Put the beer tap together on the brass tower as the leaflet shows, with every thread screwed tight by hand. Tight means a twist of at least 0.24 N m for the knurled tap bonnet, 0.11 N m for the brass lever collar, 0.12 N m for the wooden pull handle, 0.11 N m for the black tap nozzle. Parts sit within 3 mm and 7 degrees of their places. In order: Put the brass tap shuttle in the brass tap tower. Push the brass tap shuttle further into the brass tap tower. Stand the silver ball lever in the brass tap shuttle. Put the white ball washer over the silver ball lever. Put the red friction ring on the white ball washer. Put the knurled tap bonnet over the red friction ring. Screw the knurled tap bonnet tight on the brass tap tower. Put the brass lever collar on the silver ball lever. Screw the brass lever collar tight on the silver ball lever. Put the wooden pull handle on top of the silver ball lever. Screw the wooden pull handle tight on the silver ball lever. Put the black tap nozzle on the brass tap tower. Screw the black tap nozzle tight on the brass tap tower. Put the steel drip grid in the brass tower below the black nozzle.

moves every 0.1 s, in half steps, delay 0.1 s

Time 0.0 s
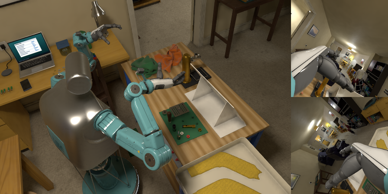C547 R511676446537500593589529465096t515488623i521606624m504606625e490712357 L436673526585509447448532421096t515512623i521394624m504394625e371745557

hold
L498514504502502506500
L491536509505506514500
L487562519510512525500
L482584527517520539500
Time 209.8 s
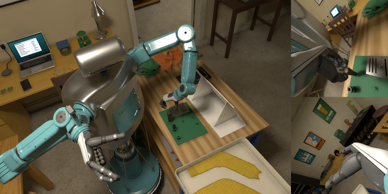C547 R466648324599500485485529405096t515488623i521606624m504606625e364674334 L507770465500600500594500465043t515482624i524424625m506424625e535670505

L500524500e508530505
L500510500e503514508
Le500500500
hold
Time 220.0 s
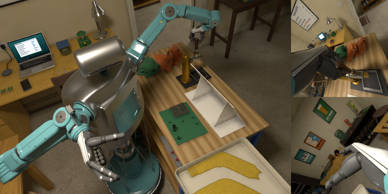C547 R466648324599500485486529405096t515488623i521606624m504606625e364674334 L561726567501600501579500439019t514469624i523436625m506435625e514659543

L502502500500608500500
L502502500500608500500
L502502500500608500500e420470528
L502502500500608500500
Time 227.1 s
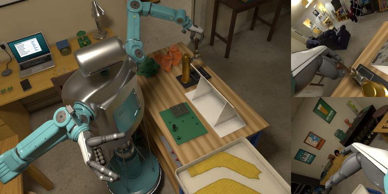C547 R466648325599500485486529405096t515488623i521606624m504606625e364675334 L560727567501600501401501484018t516470624i524438625m505436625e466660566

Lt499493498i499504499m500504498
L498498504498496502500t501500500i500499500m500499500
L498498504498492502500t500501500m500499500
L500498502500488500500t500502500i500498500m500498500
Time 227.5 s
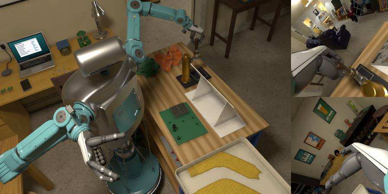C547 R466648325599500485486529405096t515488623i521606624m504606625e364674334 L560727567500600500402500483020t516471624i524436626m505435625e466660566

L500500502500474500500t500502500i500498500m500498500
L500500500500454500500t500504500i499496500m500496500
L500500498500436500500t500506500i499493500m500495500e530468478
L502500498500422500500m501496500
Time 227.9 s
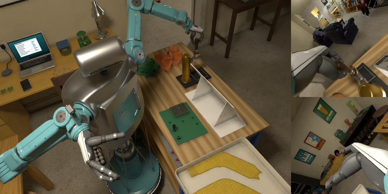C547 R466648325599500485486529405096t515488623i521606624m504606625e364674334 L560727568500600500409500459027t516474624i524432626m505432625e469653562

L502500500500410500500m501497500e556486480
L502500500500400500500t499501500i500499500
L504500498500396498500
L504500498500394498500
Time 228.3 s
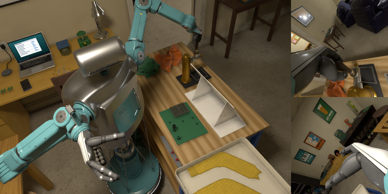C547 R466648325599500485486529405096t515488623i521606624m504606625e364674334 L560727568500600500454500411035t515478624i523428626m506428625e480650558

L502502500500394500500
L500502502500394502500
L500500502500396500500e581522464
L502500500500396500500
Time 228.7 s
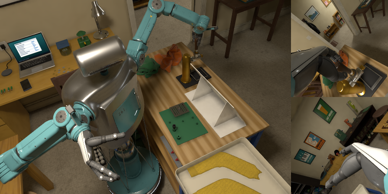C547 R466648325599500485486529405096t515488623i521606624m504606625e364674334 L560727568500600500530500405035t515478624i523428626m506428625e498653552

L502500500500396500500
L500502502500396500500e566542471
L500502502500396500500e563542466
L500500502500396500500e561548466
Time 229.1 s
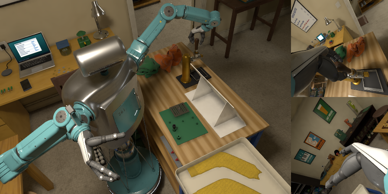C547 R466648325599500485486529405096t515488623i521606624m504606625e364674334 L561727568500600500588500453035t515478624i523428626m506428625e513660545

L500498500500408500500
L502498500500434500500
L500500502500462500500
L500500502500484500500e509510493
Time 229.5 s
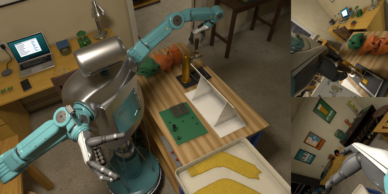C547 R466648325599500485486529405096t515488623i521606624m504606625e364674334 L561727568500600500600500510035t515478624i523428626m506428625e522670541

hold
hold
hold
Lt500498500i500503500m500503500
Lt500492500i500509500m500508500
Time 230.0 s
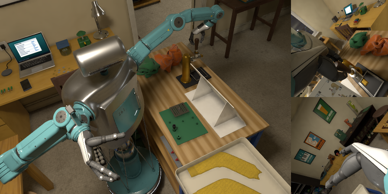C547 R466648325599500485486529405096t515488623i521606624m504606625e364674334 L561727568500600500599500514035t515478624i523428626m506428625e523672540

L500500500500502500500t500497500i500504500m500503500
L500500500500506500500t501493499i500504499m500503499
L500500500500522500500t501487496i499506498m500506497
L500500500500542500500t502479494i499510497m500511496
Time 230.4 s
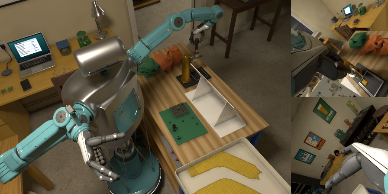C547 R466648325599500485486529405096t515488623i521606624m504606625e364674334 L561727568500600500599500512025t515473624i523433626m506433625e523671540

L500500498500570500500t502481494i499510497
L500500498500594500500
L500500500500606500500t501482494
L498500500500608500500
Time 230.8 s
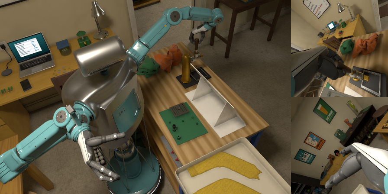C547 R466648325599500485486529405096t515488623i521606624m504606625e364674334 L561727568500600500593500464018t516469623i524436625m507435625e518661540

L498500500500608500500m499510497
L498500500500606500500
L498500502500606500500
L498500502500606500500
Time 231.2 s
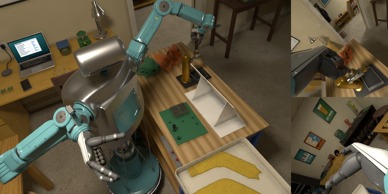C547 R466648324599500485486529405096t515488623i521606624m504606625e364674334 L561727567500600500540500408018t516469623i524436625m506435625e504649543

L498500502500608500500e416476530
L498500502500608500500
L498500502500606500500
L500500502500604500500
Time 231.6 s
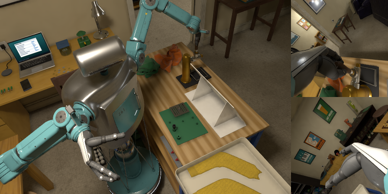C547 R466648324599500485486529405096t515488623i521606624m504606625e364675334 L560727567500600500462500407018t517469624i524436625m506436625e487644550

L500500504500596500500
L500500504500586498500t499481494i499508498e441544546
L500500504500574498500e448566552
L502500504500556500500
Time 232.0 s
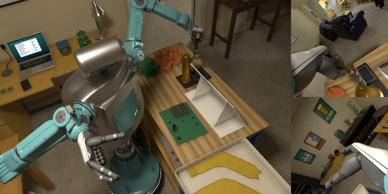C547 R466648325599500485486529405096t515488623i521606624m504606625e364675334 L560727567500600501411500454018t517469624i524436625m506436625e471650559

L502500504500538502500
L502500502500518502500
hold
hold
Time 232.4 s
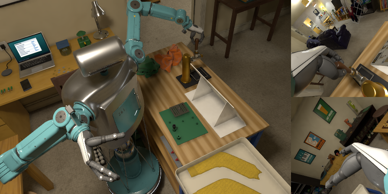C547 R466648325599500485486529405096t515488623i521606624m504606625e364675334 L560727567500600501401500483018t516469624i524437625m506436625e466659566

Lt499484495i499506498m500507497
L502500504498496500500t499493498i499503499m500503499
L502500504498492500500t500501500i500499500m500499500
L502500502500486500500t500501500
L502500502500468502500t500501500i500498500m500498500
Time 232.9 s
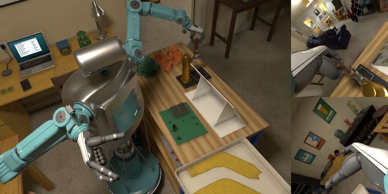C547 R466648325599500485486529405096t515488623i521606624m504606625e364674334 L560727567501600500402501482020t516471624i524436625m506435625e466659566

L500500502500450502500t500501500i500498500m500498500e526456472
L500502500500432500500t500504500i500495500m500495500e532472480
L502500498500418500500t500506500i500494500m500495500
L502500500500408500500t499505500
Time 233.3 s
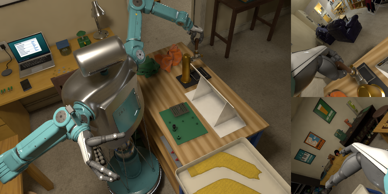C547 R466648325599500485486529405096t515488623i521606624m504606625e364674334 L560727568500600500413500451025t516473624i524433625m506432625e471652561

L502500500500400500500
L502500498500394498500
L502500498500394498500m501499500
L502500500500394500500
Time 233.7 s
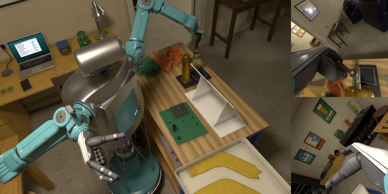C547 R466648325599500485486529405096t515488623i521606624m504606625e364674334 L560727567500600500467500406034t515478624i524428625m506429625e485649556

L502502500500394502500
L500502500500396502500e581528466
L500500502500396500500
L502500500500396500500
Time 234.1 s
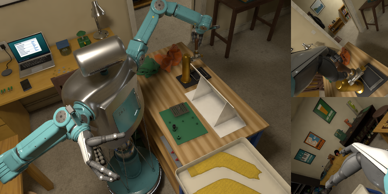C547 R466648325599500485486529405096t515488623i521606624m504606625e364674334 L561727567500600500543500410035t515478624i524428625m507428625e503654549

L500500502500396500500
L500500502500396500500e558548472
L500500502500396500500
L502500500502414500500
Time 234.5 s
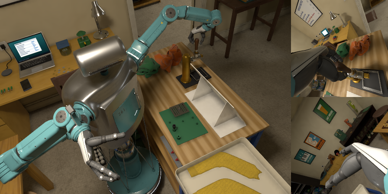C547 R466648325599500485486529405096t515488623i521606624m504606625e364675334 L561727568500600500594500465035t515478624i524428625m507428625e516664544

L500500502500440500500e529536486
L500500502500466500500
hold
L500500500500498500500
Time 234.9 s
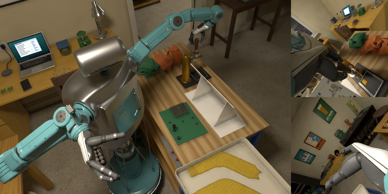C547 R466648325599500485486529405096t515488623i521606624m504606625e363674334 L561727568500600500599500513035t515478624i524428625m507428625e523672541

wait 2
Lt500497500i500502500m500503500
Lt500492500i500507500m500509500
L500500500500502500500t500490500i500511500m500511500
L500500500500506500500t500497500i500501500m500501500
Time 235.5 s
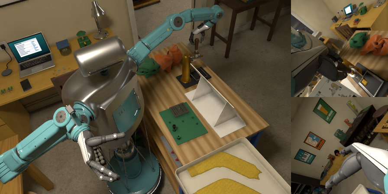C547 R466648325599500485486529405096t515488623i521606624m504606625e364674334 L561727568500600500599500514030t515475624i524430625m507431625e523672541

L500500500500522500500t500493498i499501499m499502498
L500500500500542500500t501486495i499504498m499506496e488462493
L500500500500570500500t502482494i499508498m499509496
L500498500500594500500t501484495
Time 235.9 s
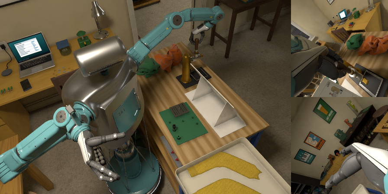C547 R466648325599500485486529405096t515488623i521606624m504606625e364674334 L561727568500600500600500497020t516469623i523434625m506434625e521668540

L498498500500606500500t501483495i499509498m500510497
L498498500500608500500
L498498500500608500500t500482494
L498498500500606500500
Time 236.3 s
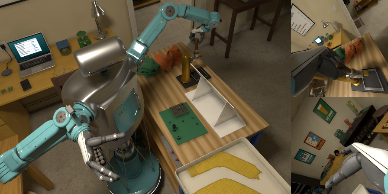C547 R466648324599500485486529405096t515488623i521606624m504606625e363674334 L561727567500600500572500431018t516469624i524436625m506435625e512654541

L498498502500606500500
L498500502500608500500
L498498502500608500500e416476530
L500498502500606500500
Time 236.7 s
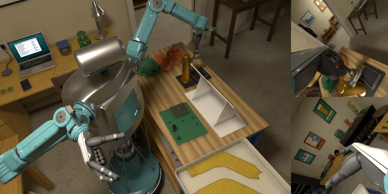C547 R466648324599500485486529405096t515488623i521606624m504606625e364675334 L560727567500600500501500400018t516469624i524436625m506436625e495646547

L500500502500606500500
L500500504500606498500
L500500504500596498500
L500498504500584500500e443542542
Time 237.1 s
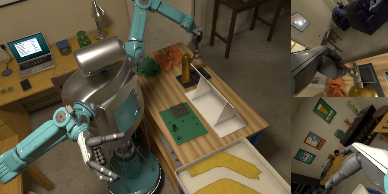C547 R466648325599500485486529405096t515488623i521606624m504606625e364675334 L560728567500600500430500429018t516469624i524436625m506436625e478646555

L502498504500574500500e450564553
L502500504500558500500
L502498502500538500500
Lt498481494
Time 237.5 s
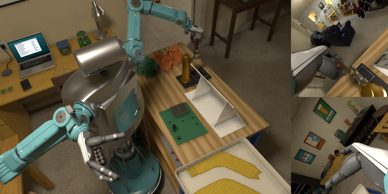C547 R466648325599500485486529405096t515488623i521606624m504606625e364674334 L560728567500600501403501475018t517469624i524436625m506436625e467657564

L502500502498504500500
hold
hold
L504498502500498502500t499484495i499507498m500507498
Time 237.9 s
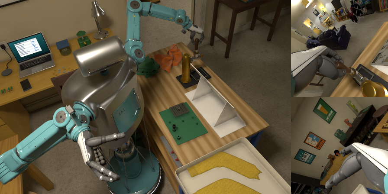C547 R466648324599500485486529405096t515488623i521606624m504606625e364674334 L560728567501600500401501484018t516469624i524436625m506435625e466660566

L504498502500496502500t499493498i499503499m500503499
L502500502500492500500t500501500i500499500m500499500
L502500502500486500500
L502500502500468502500t500501500i500498500m500498500
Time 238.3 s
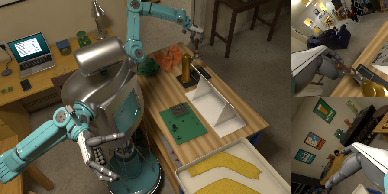C547 R466648325599500485486529405096t515488623i521606624m504606625e364674334 L560727567501600500402501482020t515471624i524436625m506435625e466659566

L502500500498450502500t500501500i500497500m500498500e524458472
L500500498500432500500t500504500i500495500m500495500e530474480
L500500500500418500500t500506500i500495500
L502500500500408498500m500496500
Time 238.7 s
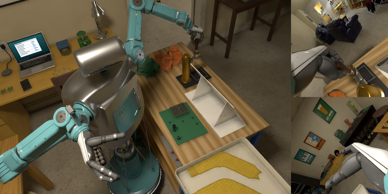C547 R466648325599500485486529405096t515488623i521606624m504606625e364674334 L560727567499600500413500450026t515473624i524432625m506432625e471653561

L502500500500400500500
L502500500500396500500
L502502498500394500500
L502502498500394500500
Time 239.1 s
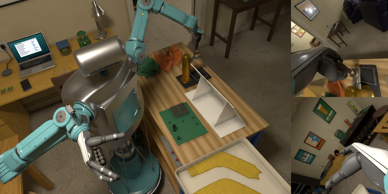C547 R466648325599500485486529405096t515488623i521606624m504606625e364674334 L560727568500600500467500406034t515478624i524429625m506428625e485650556

L500500500500394500500m501500500
L500500502500394500500e579526466
L500500500500396500500
L502500500500396500500
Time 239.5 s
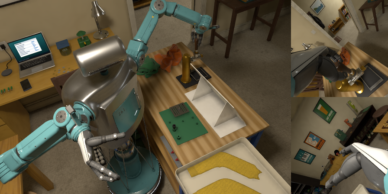C547 R466648325599500485486529405096t515488623i521606624m504606625e364674334 L560727568501600500543500410034t515478624i524429625m507428625e503655550

L500502502500396502500e564544471
L500502504500396502500e563544464
L502500502500396500500
L502498500500414498500
